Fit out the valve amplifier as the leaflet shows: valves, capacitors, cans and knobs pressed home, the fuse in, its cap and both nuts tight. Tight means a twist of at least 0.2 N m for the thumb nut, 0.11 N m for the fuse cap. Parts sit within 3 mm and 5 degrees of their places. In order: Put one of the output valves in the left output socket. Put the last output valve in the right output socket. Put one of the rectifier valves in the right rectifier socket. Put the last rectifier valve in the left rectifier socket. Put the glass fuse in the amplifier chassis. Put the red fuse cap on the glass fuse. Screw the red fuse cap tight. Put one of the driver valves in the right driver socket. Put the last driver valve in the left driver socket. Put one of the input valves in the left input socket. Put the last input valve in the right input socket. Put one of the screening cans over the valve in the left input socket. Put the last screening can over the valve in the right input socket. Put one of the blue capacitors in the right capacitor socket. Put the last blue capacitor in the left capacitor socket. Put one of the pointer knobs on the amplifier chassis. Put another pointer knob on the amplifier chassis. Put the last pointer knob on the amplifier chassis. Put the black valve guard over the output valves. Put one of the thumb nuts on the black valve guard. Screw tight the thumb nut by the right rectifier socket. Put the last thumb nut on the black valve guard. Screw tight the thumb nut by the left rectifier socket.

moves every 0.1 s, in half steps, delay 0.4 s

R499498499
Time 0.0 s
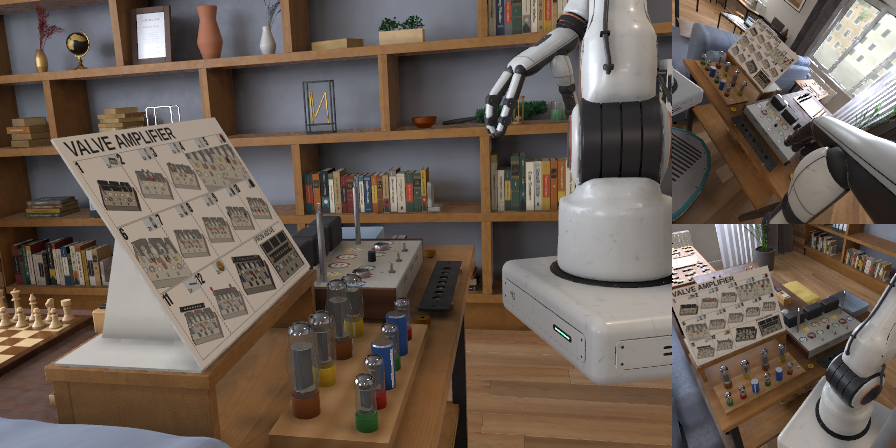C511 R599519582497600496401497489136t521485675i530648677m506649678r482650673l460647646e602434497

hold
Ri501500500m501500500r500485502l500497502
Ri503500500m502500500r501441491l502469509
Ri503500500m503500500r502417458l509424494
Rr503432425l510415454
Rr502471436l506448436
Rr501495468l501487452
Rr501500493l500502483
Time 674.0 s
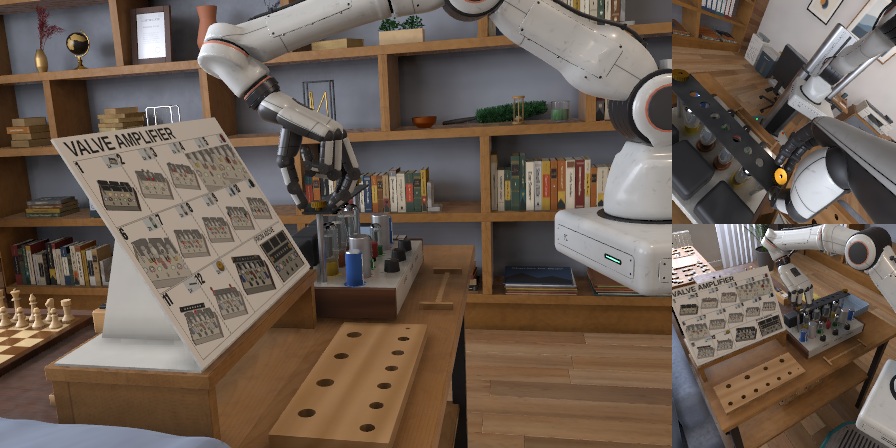C511 R491541539503600503600497495036t521538676i534595678m509595678r486557592l469556581e557458525

R501498499501444501500l500500501
R503498500501426501500
R503498500501420499500
R503498500503418500500
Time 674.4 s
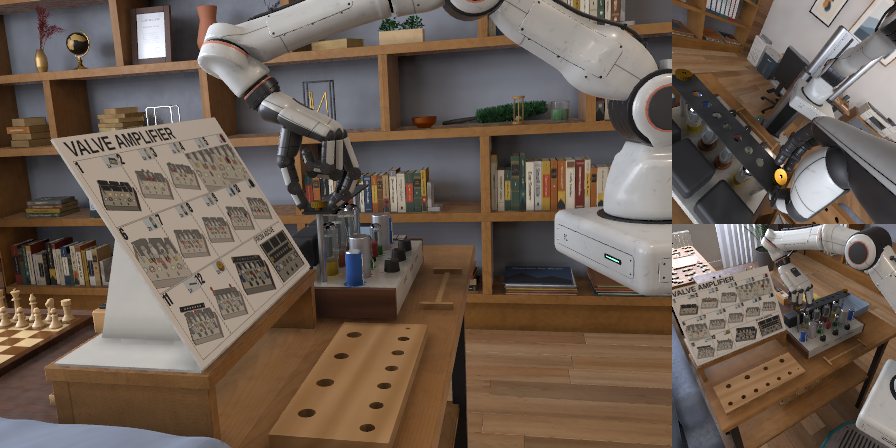C511 R491541539503600503600497500036t521538676i534595678m509595678r486557594l470556584e558457525

R503498500501416501500
R503498500501418501500
R503498500501418501500
R503498500501418501500
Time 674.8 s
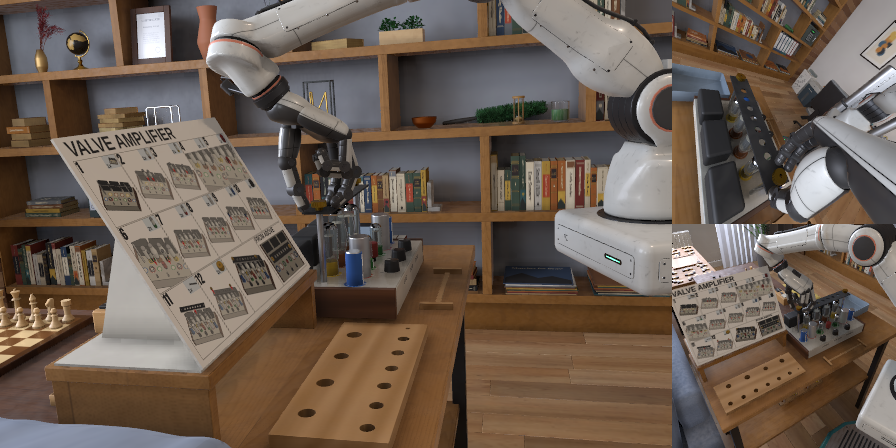C511 R490541540501600504587497550036t521538676i534595678m509595678r486557594l470556585e563450518

R503498500501418501500
R503498500501416501500
R503498500500416503500
R503498500499418501500
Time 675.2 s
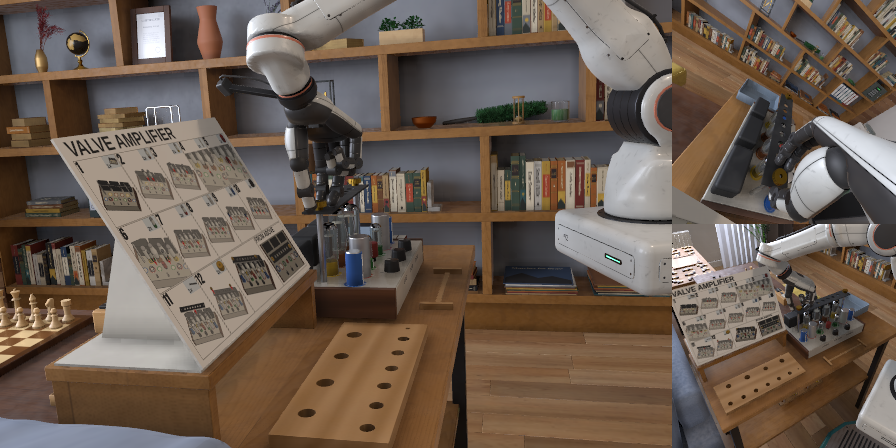C511 R489541540498600504540497592036t521538676i534595678m509595678r486557594l470556585e576438514

R503498500499418501500
R504498501500420503500i500500499
R504498501499430504500
R503498503497438503500
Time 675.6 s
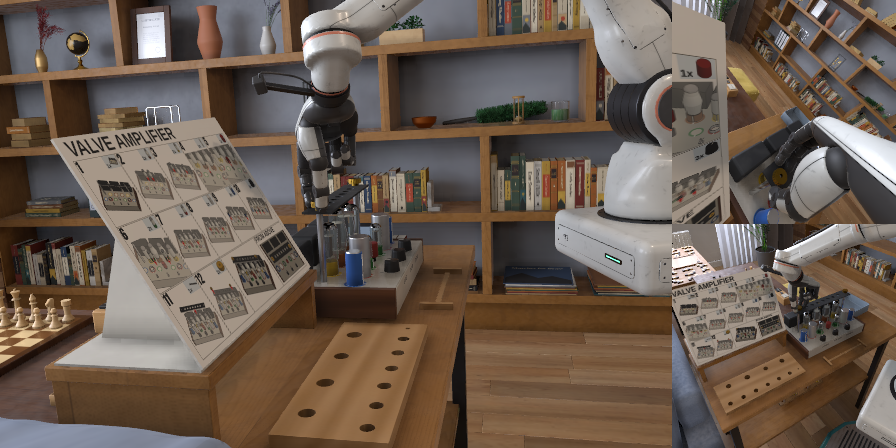C511 R487541539497600502477497597036t521538676i534595678m509595678r486557594l470556585e593429516

R503496503499446501500
R503496503499454501500i500500501
R501496501497462503500
R500498503497468503500
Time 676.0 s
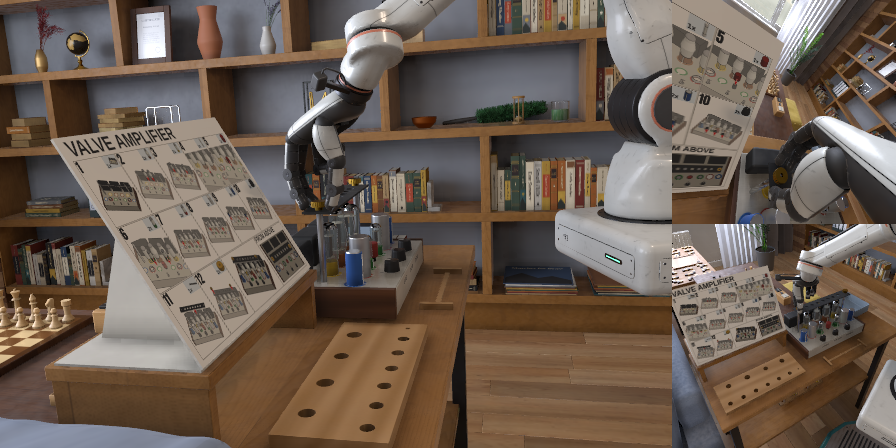C511 R487542537496600500426497567036t521538676i534595677m509595678r486557594l470556585e606424519

R502498504499472501500
R502498504499474501500
R500498503497476500500
R501498501497476500500
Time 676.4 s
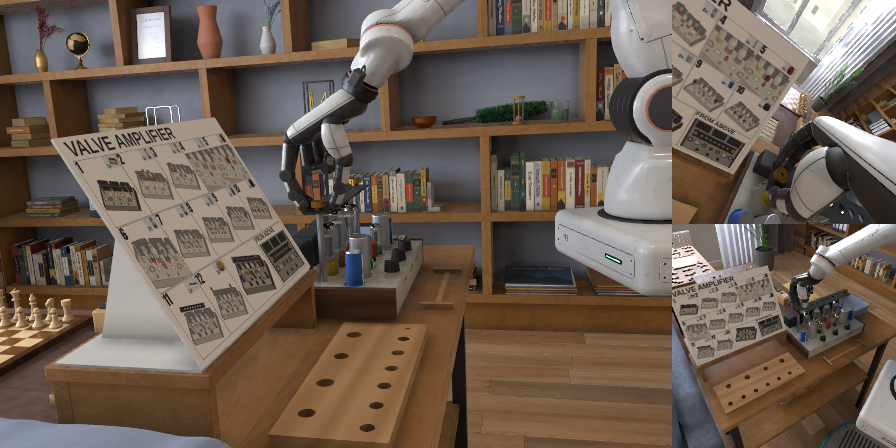C511 R488541536497600499408498539036t521538676i534595678m509595678r486557594l470556585e610423521

R501498501499474501500
R501498501499472501500
R501498501497470500500
R500498500497466500500
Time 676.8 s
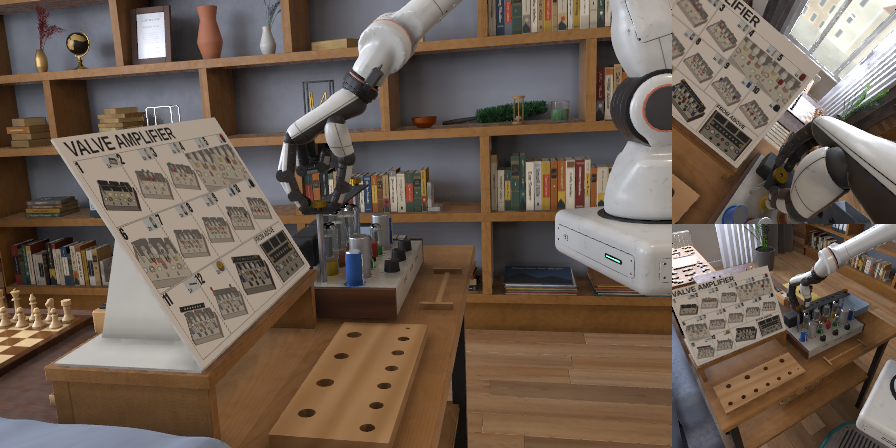C511 R488541536497600498402497517036t521538676i534595678m509595678r486557594l470556585e610423523

R499498501497460500500
R500498503497452500500
R500498503497444500500
R500498500497436500500
